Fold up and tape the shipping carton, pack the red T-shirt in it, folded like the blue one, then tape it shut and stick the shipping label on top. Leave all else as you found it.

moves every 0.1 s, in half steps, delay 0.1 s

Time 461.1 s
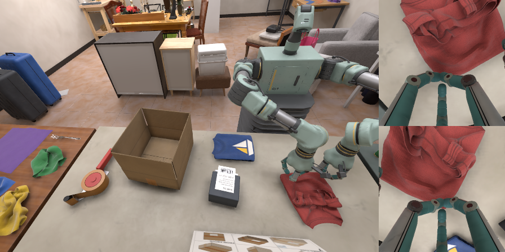C545 R600670343505599491400505497008t500497642i504507643m478513644e545593391 L633670343495599491400495499009t500503643i504493643m477488644e699600379

hold
hold
hold
L499498504
hold
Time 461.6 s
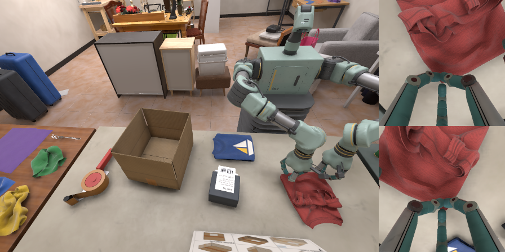C545 R600674344505599491400505497008t500497642i504507643m479513644e544594391 L633674344495599491400495499009t500503643i504493643m477488644e699601378

Lt500501500i499505499m505503500
Lt500509504i506501504m485490504
hold
Li504500502m486491502
Lm488493500
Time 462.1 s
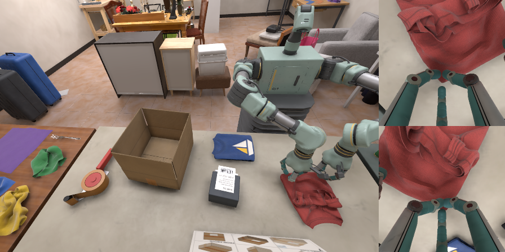C545 R600674344505599491400505497008t500497642i504507643m479513644e544594391 L633674344495599491400495499026t500511647i510494647m465479647e699601378

hold
hold
hold
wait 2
Rt500491504i506499503m495503501
Rm485508503
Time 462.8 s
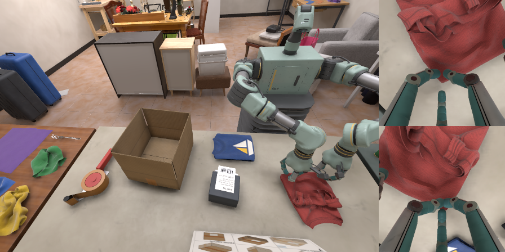C545 R600674344505599491400505497008t500497643i505507643m478513644e544594391 L633674344495599491400495499033t500511647i510494647m457475647e699601378

Ri505499503m485509503
Rm485508502
Rm489506500
hold
hold
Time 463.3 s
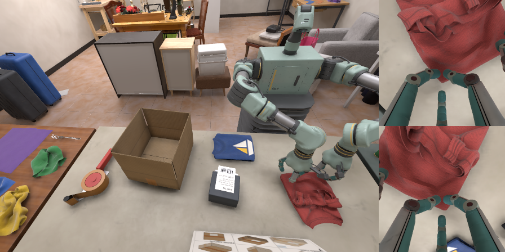C545 R600674344505599491400505497031t500488646i510506646m459523647e544594391 L633674344495599491400495499033t500511647i510494647m457475647e699601378

hold
Rm499501500
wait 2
R501500506 L498500503
R502504508 L495504507
R502512511 L495510511
R502518511 L493514514
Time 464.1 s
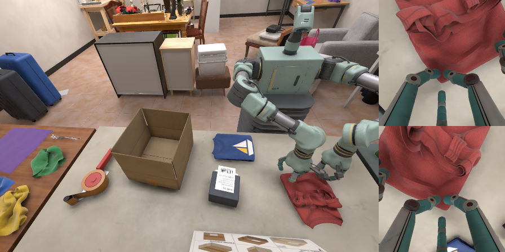C545 R600675345505599491400505497033t500488646i510506647m457525647e544594391 L633675344495599491400495499033t500511647i510494647m457475647e699602378

R502522511 L495518514
R502524508 L498522511
R502526508 L500526507501500498500
R501526506 L501526506
R499522504 L501520503
